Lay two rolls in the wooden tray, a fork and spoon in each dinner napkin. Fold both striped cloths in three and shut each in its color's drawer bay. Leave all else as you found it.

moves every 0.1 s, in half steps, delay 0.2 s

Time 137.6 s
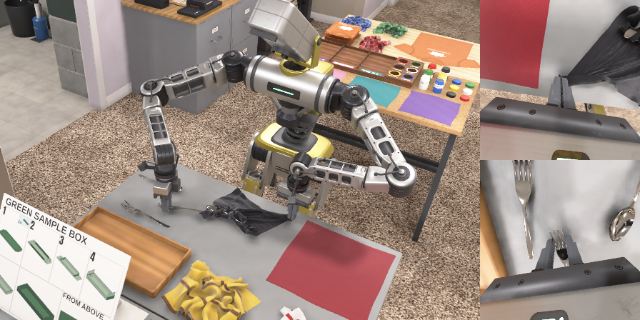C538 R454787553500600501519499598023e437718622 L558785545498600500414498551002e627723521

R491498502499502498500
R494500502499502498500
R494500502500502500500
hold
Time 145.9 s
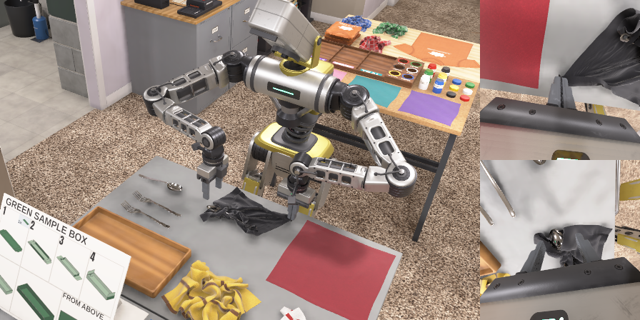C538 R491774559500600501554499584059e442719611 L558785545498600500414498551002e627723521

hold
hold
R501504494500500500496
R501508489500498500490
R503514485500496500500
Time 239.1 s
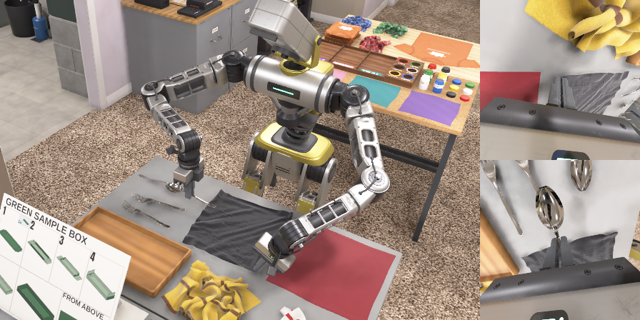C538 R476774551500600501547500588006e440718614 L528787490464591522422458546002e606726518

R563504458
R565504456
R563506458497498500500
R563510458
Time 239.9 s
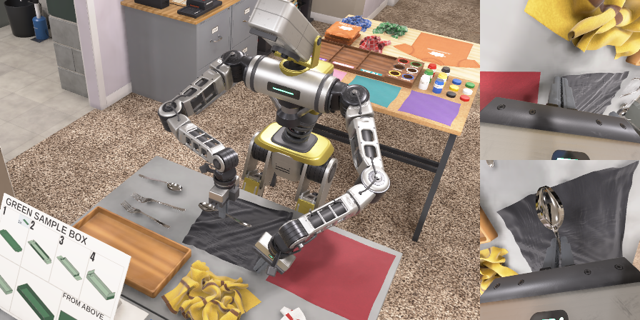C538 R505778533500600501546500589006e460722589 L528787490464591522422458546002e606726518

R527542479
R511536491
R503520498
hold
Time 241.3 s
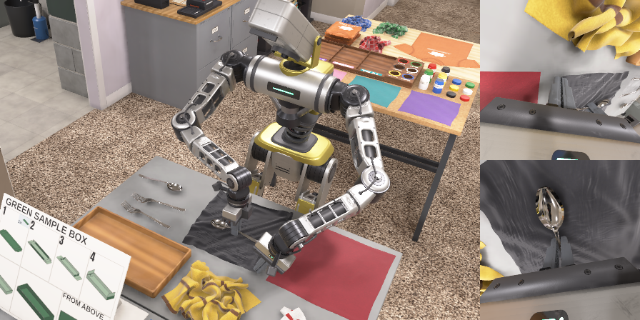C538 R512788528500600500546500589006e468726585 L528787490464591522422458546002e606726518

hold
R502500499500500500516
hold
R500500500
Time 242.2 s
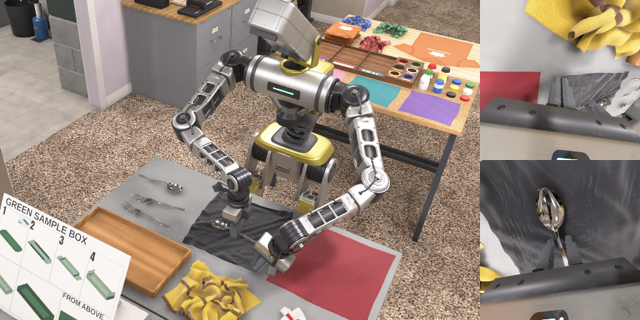C538 R512789528500600500546500589022e469726585 L528787490464591522422458546002e606726518

R489450506
R479444512500500500505
R458454521
R440472530
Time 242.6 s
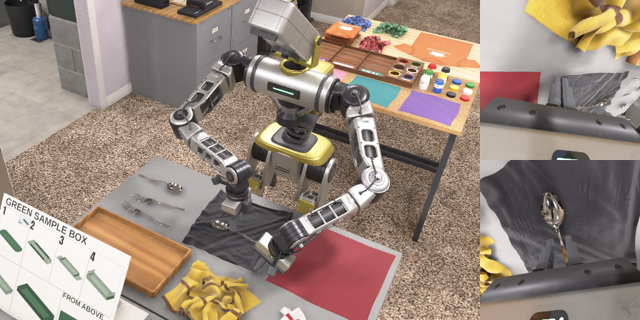C538 R510779529500600500546500589027e465722586 L528787490464591522422458546002e606726518

R433484535
R432488536
R430490537
R430492537500498500503
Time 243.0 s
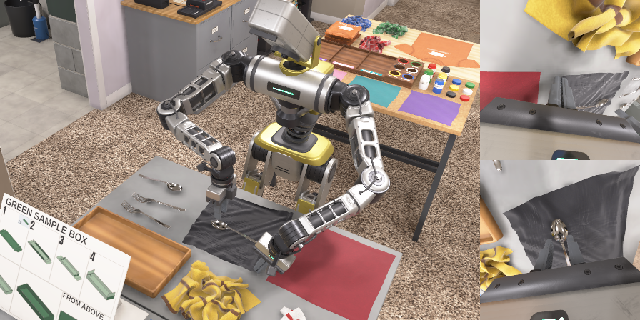C538 R495774536500600500546500589027e453719595 L528787490464591522422458546002e606726518

R430496537
R429496536
R430498535503500500496
R429500533503496500500
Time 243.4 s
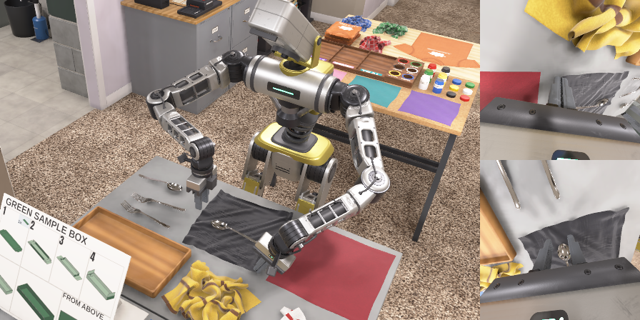C538 R480773545500600499545501589030e443717607 L528787490464591522422458546002e606726518

R429504533500492500500
R430508535500490500500
R430510535500488500500
R432514533500486500500
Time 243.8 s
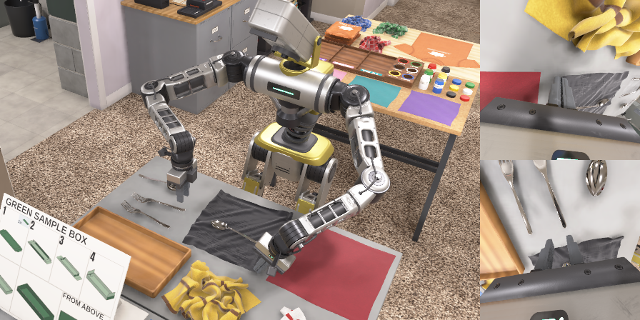C538 R464774552500600500540500592026e437716619 L528787490464591522422458546002e606726518

R434520532501488502500
R440526530501490502500
R459534519500494500500
R483536508
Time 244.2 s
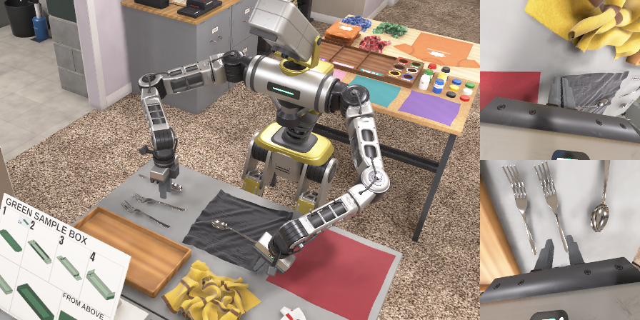C538 R450778559500600500532500595026e435715629 L528787490464591522422458546002e606726518

R494522502
R500506500
hold
hold
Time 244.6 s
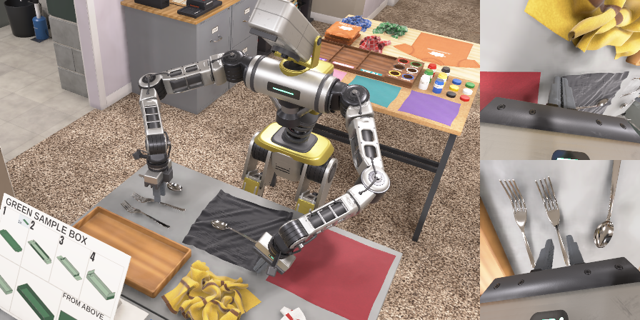C538 R447783560500600500531500595026e435717631 L528787490464591522422458546002e606726518

R499504498500500500503
R499508498500500500496
R499514498
R499516498
R499518498
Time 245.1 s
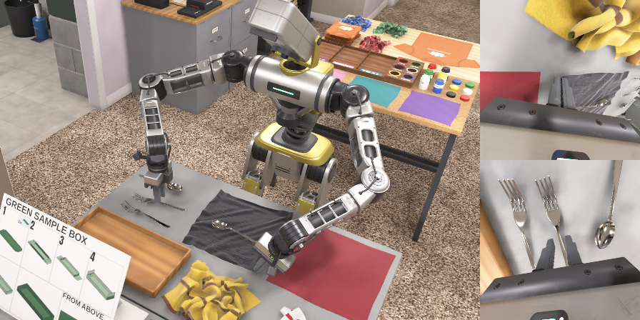C538 R447784560500600500531500595022e435717630 L528787490464591522422458546002e606726518

R499518498
R500516500
R500512500
R500506500
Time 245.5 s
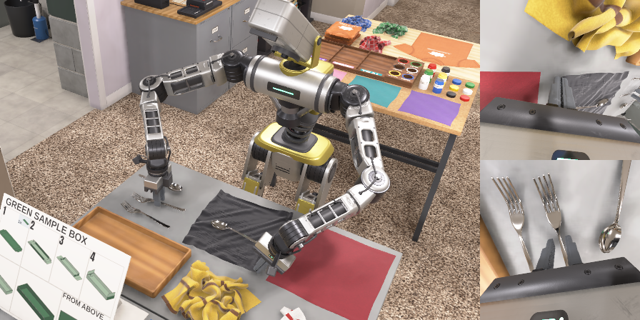C538 R447788560500600500531500595022e435719630 L528787490464591522422458546002e606726518

hold
hold
R500500500500500500478
hold
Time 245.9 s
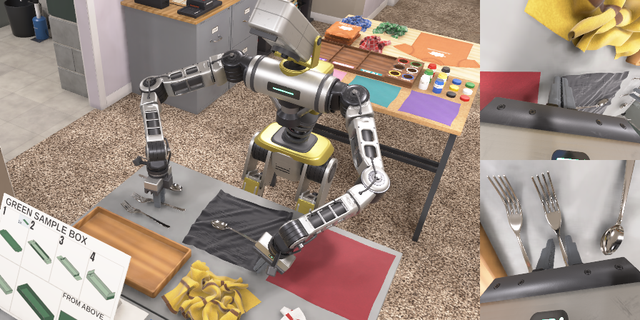C538 R447789560500600500531500595022e436719630 L528787490464591522422458546002e606726518

hold
hold
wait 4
R500482500
R504464499
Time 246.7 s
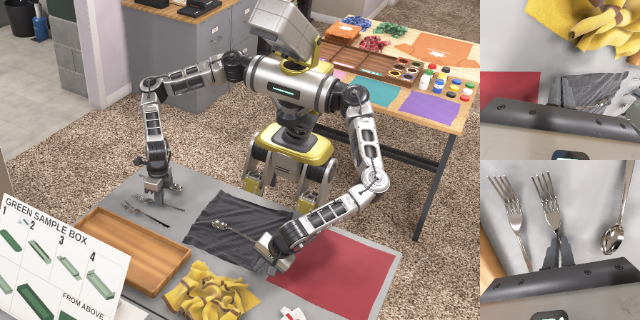C538 R447789560500600500531500595007e436719630 L528787490464591522422458546002e606726518

R515450493
R527444486
R544452475
R560468470
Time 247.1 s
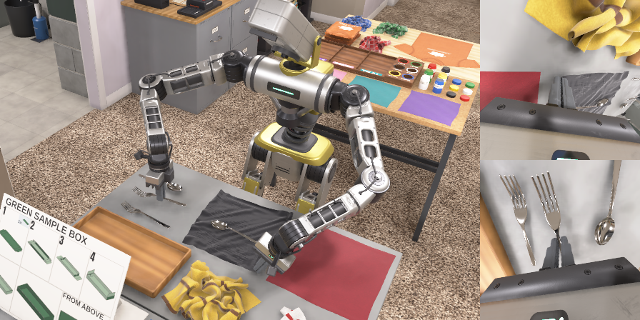C538 R450779558500600500531500595007e435716629 L528787490464591522422458546002e606726518

R566478468
R568484467
R568488467
R571492467
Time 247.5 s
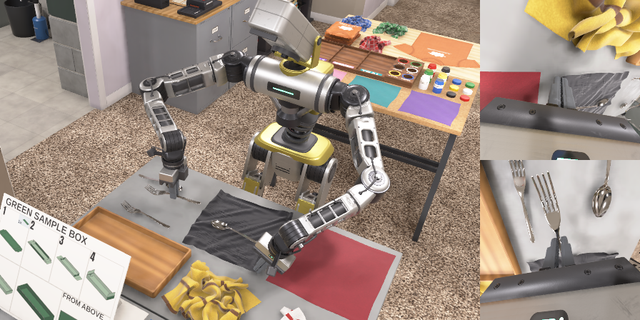C538 R464773551500600500531500595007e438716618 L528787490464591522422458546002e606726518

R571496467500502500500
R570498465
R568500464500504500500
R568504464500506500500
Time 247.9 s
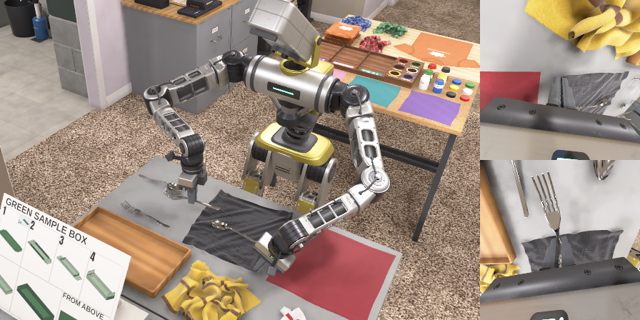C538 R480772544500600500532500595007e444718606 L528787490464591522422458546002e606726518

R570506465500508500500
R568506467499510498500
R567508465499512498500
R567514465500512500500
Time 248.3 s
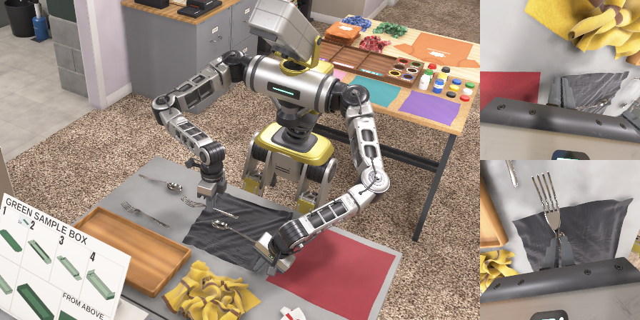C538 R495773536500600500537500593007e453719595 L528787490464591522422458546002e606726518

R562524469498510501500
R553534473498508501500
R532538485
R512534493
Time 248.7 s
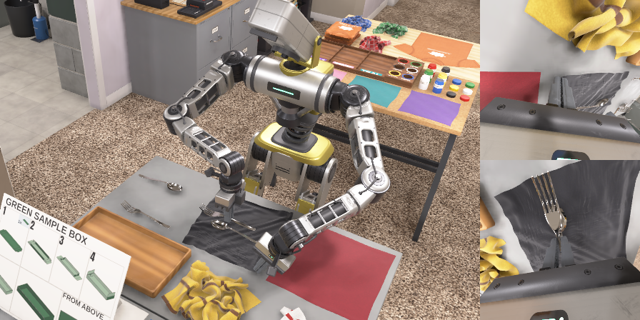C538 R508779529500600500545500589007e464722586 L528787490464591522422458546002e606726518

R502520499
hold
R500500500
hold
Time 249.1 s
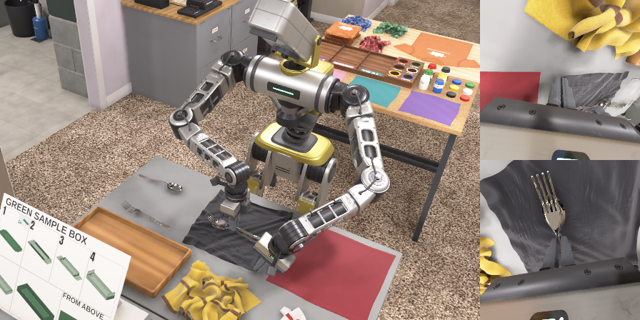C538 R510783528500600500545500589007e466724586 L528787490464591522422458546002e606726518

hold
R500500500
R503502500
R503504500
R502504499
R502504499
R502506499
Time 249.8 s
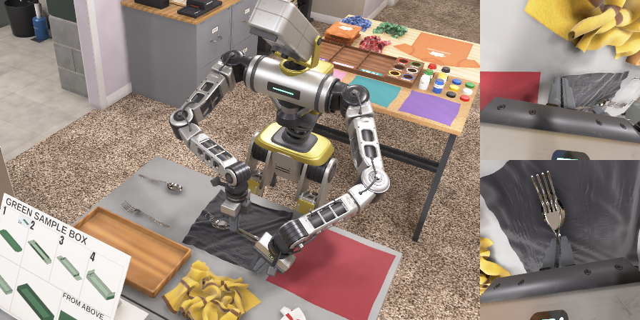C538 R510784528500600500545500589007e467725585 L528787490464591522422458546002e606726518

R502506499
R502506499
R502504499
hold
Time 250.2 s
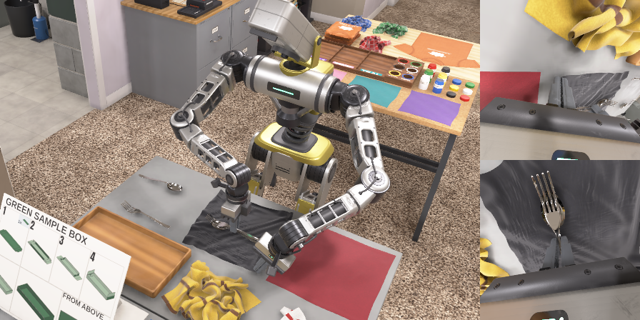C538 R511785528500600500545500589007e467725585 L528787490464591522422458546002e606726518

R500502500
hold
hold
R500500500
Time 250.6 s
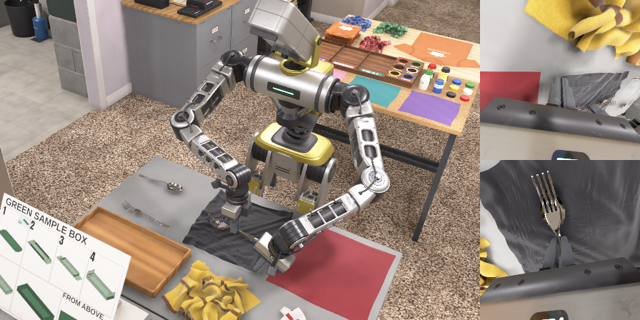C538 R511786528500600500545500589007e468725585 L528787490464591522422458546002e606726518

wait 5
R500500500500500500515
hold
hold
hold
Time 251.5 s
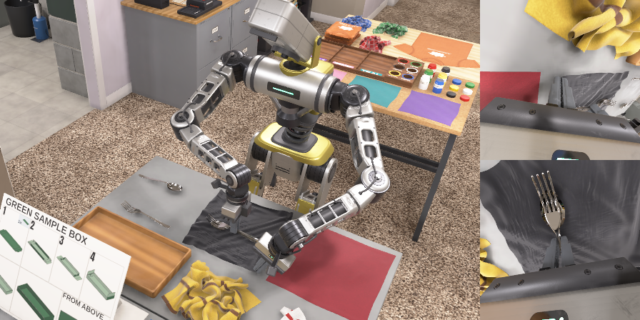C538 R511786528500600500545500589007e468725585 L528787490464591522422458546002e606726518

hold
hold
hold
hold
hold
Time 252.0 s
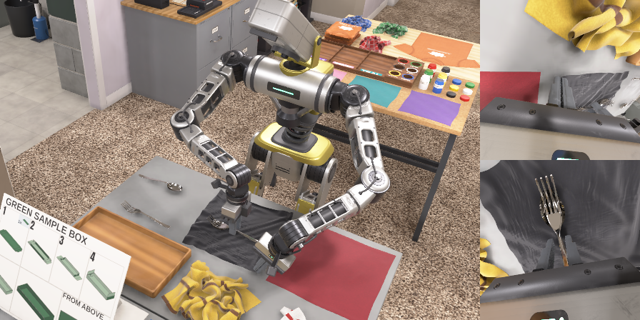C538 R511786528500600500545500589022e468725585 L528787490464591522422458546002e606726518

hold
R500484500
R500466500 L500500500499500498500
R494450499500496500500 L500500500496500495500
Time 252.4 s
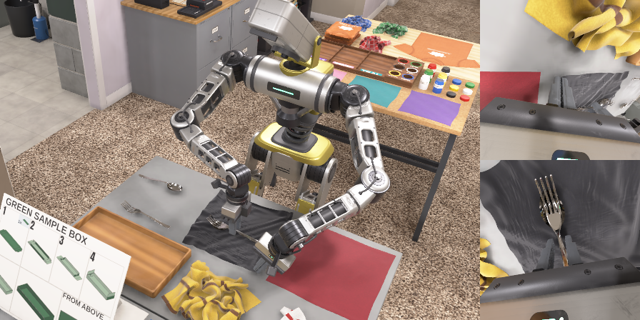C538 R511784528500600500545500589022e467725585 L528787490464591522422458546002e606726518

R487444500500488500505 L500498500497500492500
R473458498500478500500 L500498500497500492500
R462478497502470499500 L500500500495500494500
R459488494502466499500 L498500501495500494500
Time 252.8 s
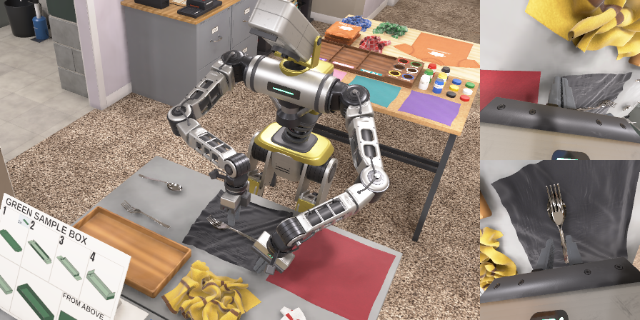C538 R508774528500600500537500593027e464719585 L528787490468593520420463547002e605725518

R459492494500464500500 L498500501497500492500
R461494493500464500500 L500500500497500492500
R459496494500466500500 L500502500495500494500
R462496494500466500504 L500502500495500494500
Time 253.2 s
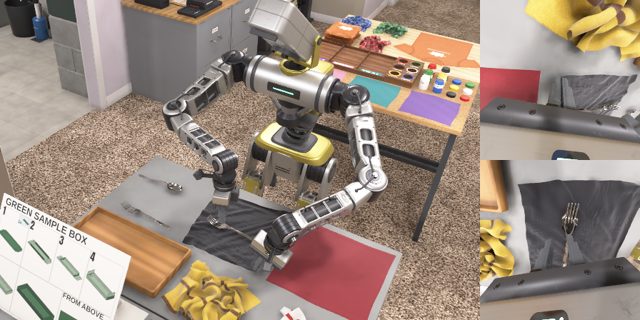C538 R499772526500600500510500599027e460717587 L528787490473595517418469548002e604725518

R465498494500466500500 L500500500497500492500
R467498493500466500500 L502498499497500492500
R470498491500466500497 L500500500496500495500
R473498491500466500500 L500500500496500495500
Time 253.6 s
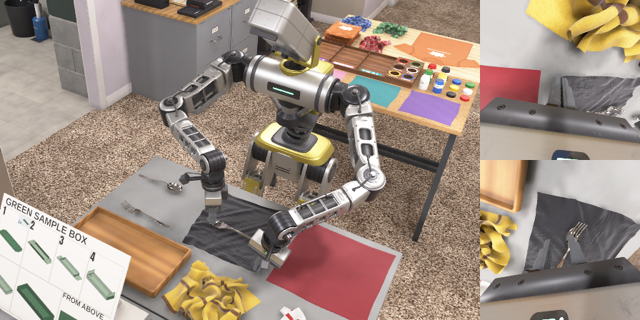C538 R491771525500600500484500599031e457715589 L528787490478597513417475549002e602724517

R474500493500464500500 L500500500498500494500
R475504491498464501500 L500500500498500494500
R478506492498466501500 L500500500496500495500
R479504493500466500500 L500500500496500495500
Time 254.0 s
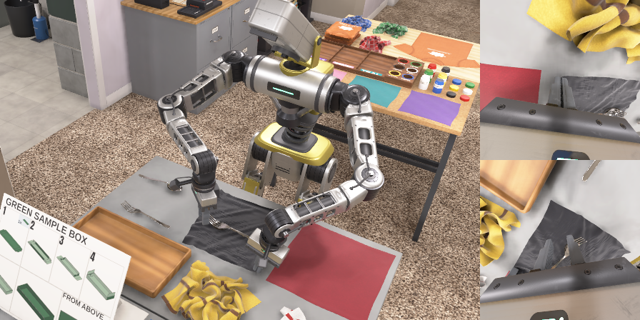C538 R485771523500600500458500591028e457714590 L528787490482598511416479550002e601723517

R479504493500466500500
R480506491500466500500 L500500500498500497500
R481508489500466500500 L500500500496500495500
R483510491500464500500 L500500500498500494500
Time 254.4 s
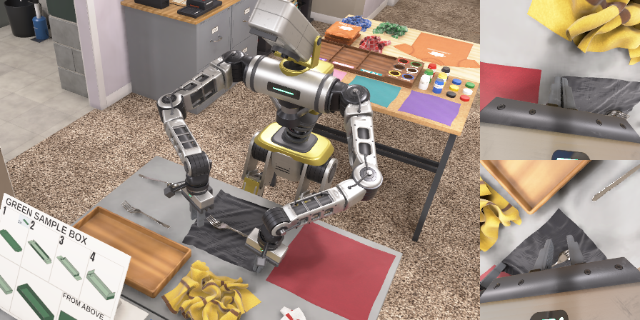C538 R480773521500600500436500577028e457713590 L528787490485598509415482550002e600723517

R481510492500464500500 L500500500498500494500
R481514492500466500500 L500500500496500495500
R481520492500468500500 L500500500495500494500
R484534492500472500500 L500500500493500488500
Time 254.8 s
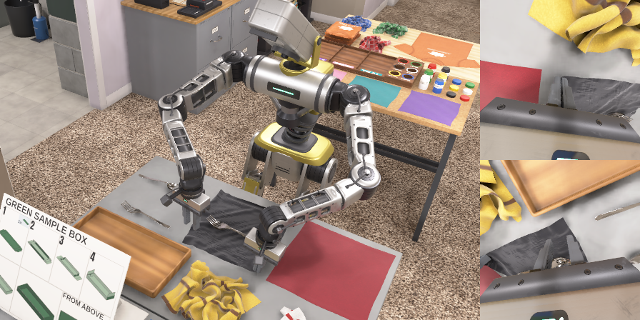C538 R476775519500600500418500557028e457713589 L528787490489599507415487550002e599722517

R488548494498478501500 L500502500492500483500
R493550498498486501500 L500502500492502486500
R499540498 L502502499494500492500
R502522499 L500502500498500497500
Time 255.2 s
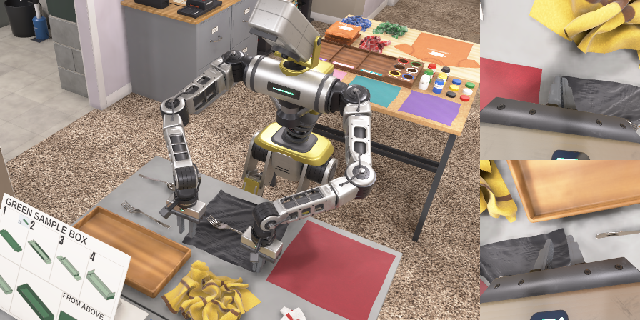C538 R474784518500600500409500542028e459717588 L528788490499600501414498551002e595721517

R500506500
hold
hold
R500502500
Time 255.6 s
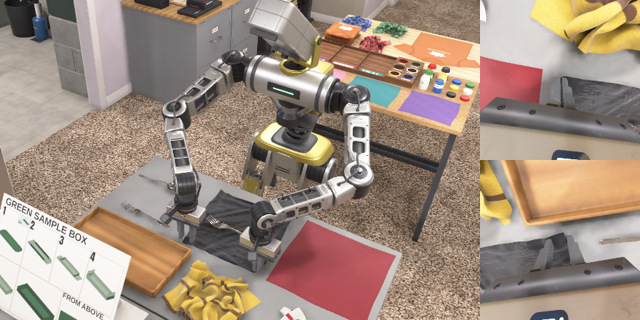C538 R474787518500600500409500542028e460718588 L528788490500600500414500551002e594721517

R502506499
R502508499
R500510500
R500508500
R500506500
